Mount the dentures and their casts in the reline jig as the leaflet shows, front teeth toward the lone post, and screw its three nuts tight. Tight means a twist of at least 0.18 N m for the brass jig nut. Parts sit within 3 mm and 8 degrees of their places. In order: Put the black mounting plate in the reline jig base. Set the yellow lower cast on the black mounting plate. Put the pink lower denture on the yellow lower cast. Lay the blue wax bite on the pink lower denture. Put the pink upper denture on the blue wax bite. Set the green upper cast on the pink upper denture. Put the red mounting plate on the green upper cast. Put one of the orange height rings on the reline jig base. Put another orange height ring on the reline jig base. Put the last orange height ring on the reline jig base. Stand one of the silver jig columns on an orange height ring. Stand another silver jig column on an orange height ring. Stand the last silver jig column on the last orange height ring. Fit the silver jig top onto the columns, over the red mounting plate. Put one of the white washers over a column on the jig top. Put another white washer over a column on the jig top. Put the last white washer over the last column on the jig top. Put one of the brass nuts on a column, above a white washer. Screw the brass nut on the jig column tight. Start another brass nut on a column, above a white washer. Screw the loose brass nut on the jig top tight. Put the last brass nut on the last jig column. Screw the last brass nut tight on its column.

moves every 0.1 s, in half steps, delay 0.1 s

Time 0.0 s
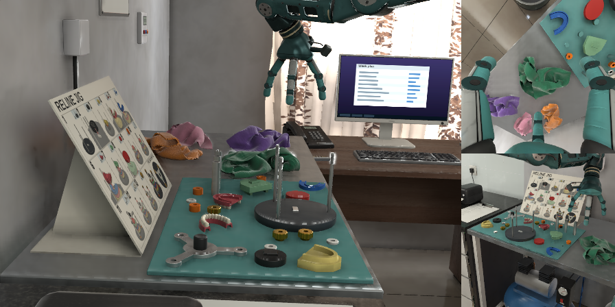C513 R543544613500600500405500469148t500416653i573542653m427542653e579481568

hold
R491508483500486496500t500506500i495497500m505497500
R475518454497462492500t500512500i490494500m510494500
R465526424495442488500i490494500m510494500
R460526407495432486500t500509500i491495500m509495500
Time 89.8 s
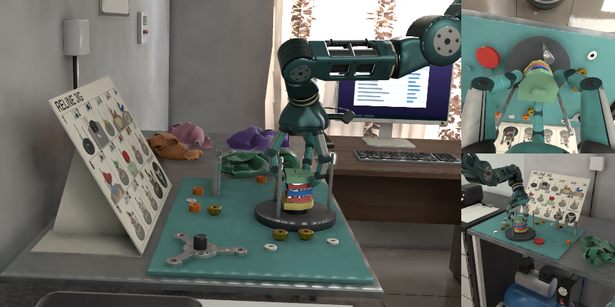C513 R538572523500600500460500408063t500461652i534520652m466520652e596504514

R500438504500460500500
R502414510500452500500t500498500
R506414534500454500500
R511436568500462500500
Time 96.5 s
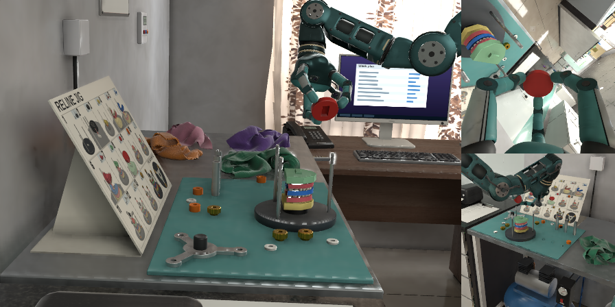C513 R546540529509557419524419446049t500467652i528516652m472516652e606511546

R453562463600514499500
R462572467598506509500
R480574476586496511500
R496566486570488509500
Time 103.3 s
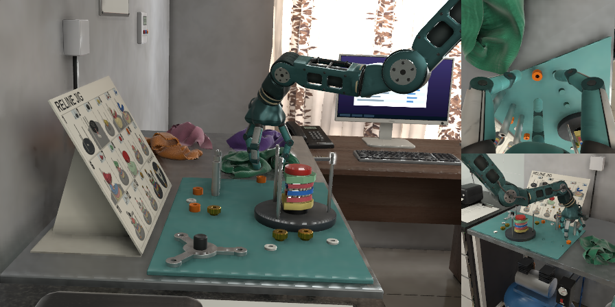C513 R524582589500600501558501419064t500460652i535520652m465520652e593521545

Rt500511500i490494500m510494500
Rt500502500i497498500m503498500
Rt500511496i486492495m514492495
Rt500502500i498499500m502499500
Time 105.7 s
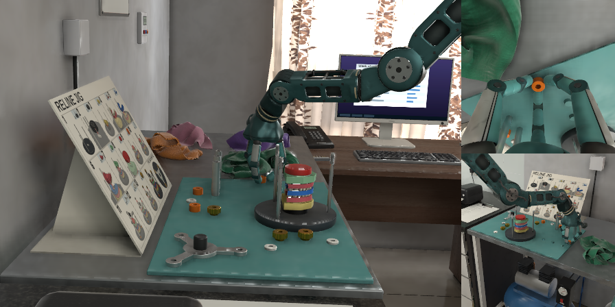C513 R523591589500600501558500419023t500481652i517510652m483510652e591520545

R514414470500502500500t500501500i499500500m501499500
R521410454498504498500t500505498i494497497m506496497
R531424434498504498500t500509495i489494494m511493493
R539444417500506498500t500511495i487492493m514492492
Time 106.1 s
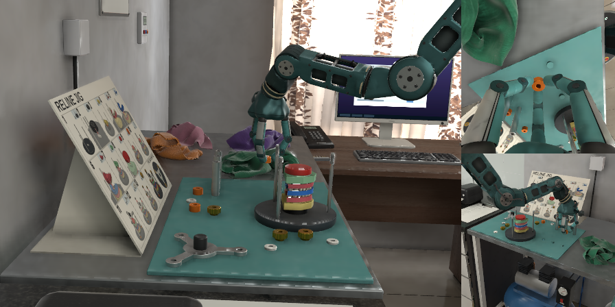C513 R526575582500600501557501418020t500482653i516510652m484509653e596524541

R545460407t500510495
R547466403498504498500t500509496
R547468403
R547468401i489494494
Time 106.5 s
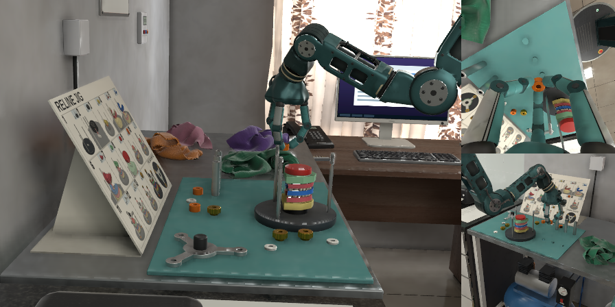C513 R535564564499600501554501416018t500484652i515509651m485509652e605530532

R547468401
R545468401500498498500
R545468401500496498500
R543468405498494498500
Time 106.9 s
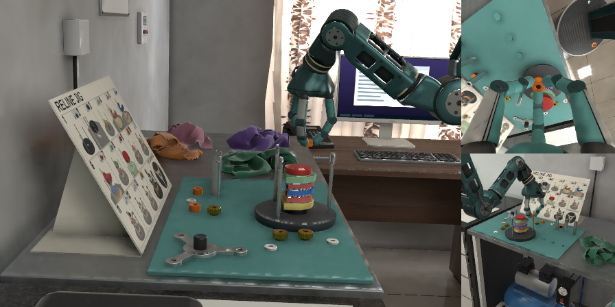C513 R545557543499600501555501416017t500484652i515509651m485509652e612533524

R539472417498494498500
R531478434498494498500
R517488462
R506496486
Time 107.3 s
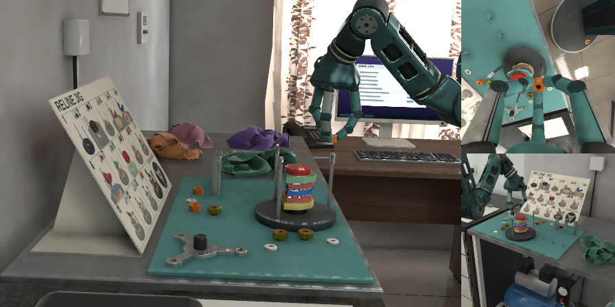C513 R553551525499600501558501419017t500484652i515509651m485509652e615534519

R500500498
hold
R500504500
R500514500
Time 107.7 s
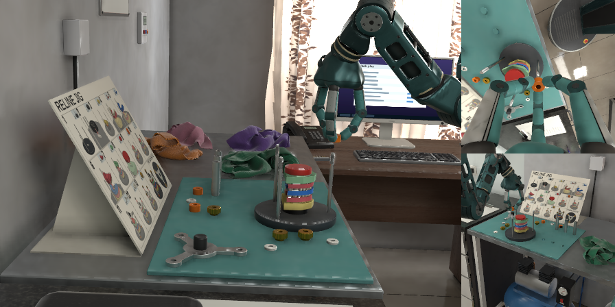C513 R554551523500600500558500419017t500484652i515509651m485509652e615534518

R498526498
R498528498
R500522500
R500518500
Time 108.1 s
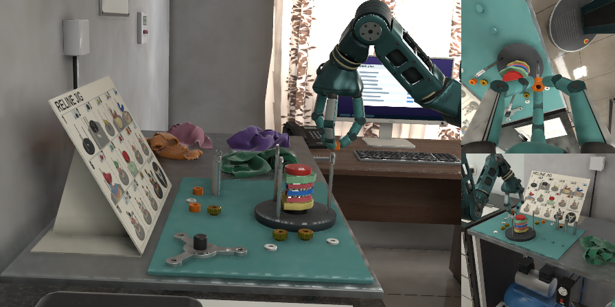C513 R554555523500600500558500419017t500484652i515509651m485509652e618534519

R502518500
hold
R500502500
R500500500
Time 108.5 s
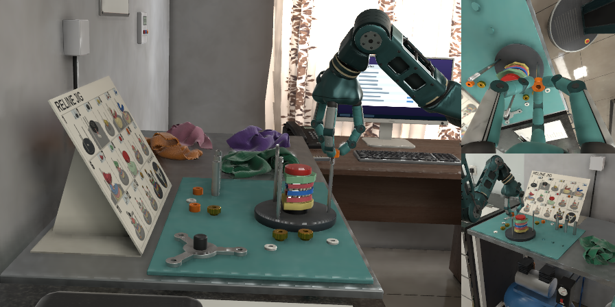C513 R554558523500600500558500419017t500484652i515509651m485509652e620535519

hold
R500504500
R500526500
R500552500
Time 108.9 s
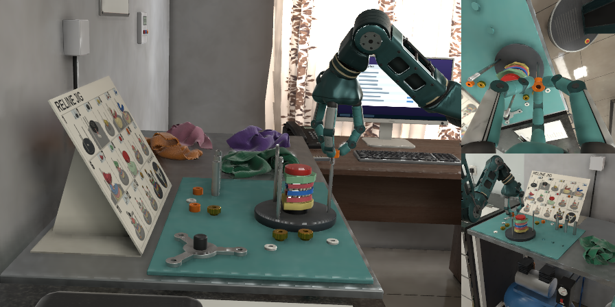C513 R554559523500600500558500419017t500484652i515509651m485509652e620535519

R500568500
R500572500
R500570500
R500564500
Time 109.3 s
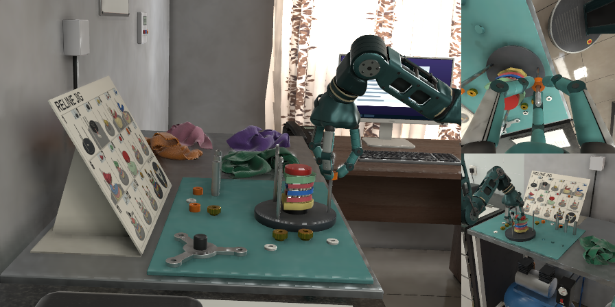C513 R553572523501600500559500419017t500484652i515509651m485509652e625536520

R500546500
R500526500
R500512500
hold
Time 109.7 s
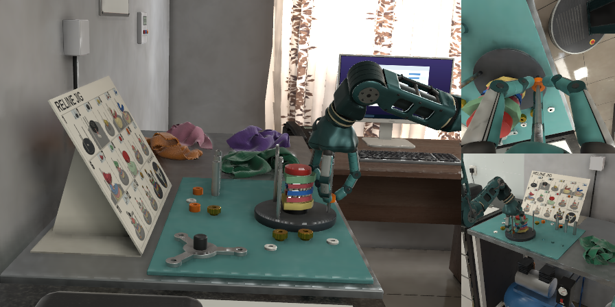C513 R553582523500600500558500419017t500484652i515509651m485509652e628536521

hold
Ri489495495
Rt500507497i492496496m510494495
Rt500502499i497499499m503498499
R500498500500502500500t500499500i501500500m499500500
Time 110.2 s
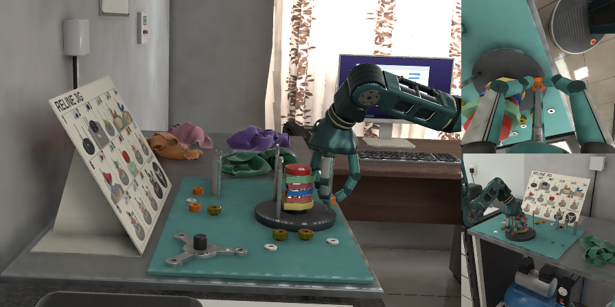C513 R553583523500600500558500419018t500483652i515509651m485509652e628536521

Rt500499500i501501500
Rt500498500i502501500m499501500
R500500500t500498500i502501500m498501500
R500496500t500494500i504502500m496502500
